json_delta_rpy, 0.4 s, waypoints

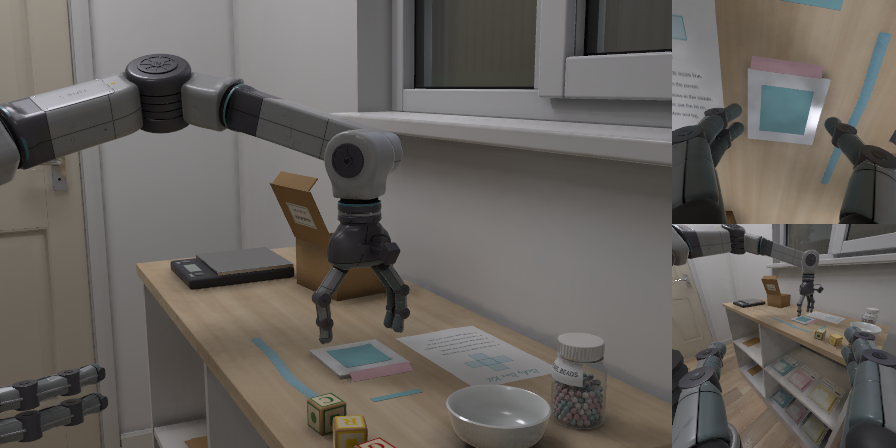R 484 -46 152, 0 100 -7, 100 0 7, 126, tips 0 -75 146, 12 74 147, -12 74 147. L 601 469 52, 1 -1 -100, -65 -76 0, 91, tips 0 55 146, 12 -54 147, -12 -53 147. Camera 934 -486 388, -35 92 -19, 93 36 -1

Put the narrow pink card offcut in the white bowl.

{"right": {"position": {"x": 0.1, "y": 0.3, "z": 0.0}}, "left": {"position": {"x": -4.9, "y": 3.9, "z": -29.5}, "rotation": {"roll": 0.3, "pitch": 0.7, "yaw": -4.3}, "thumb": {"thumb_x": 0.0, "thumb_y": -0.5, "thumb_z": -0.1}, "index": {"index_x": 0.0, "index_y": 0.5, "index_z": -0.7}, "middle": {"middle_x": 0.0, "middle_y": -0.7, "middle_z": 0.2}}}
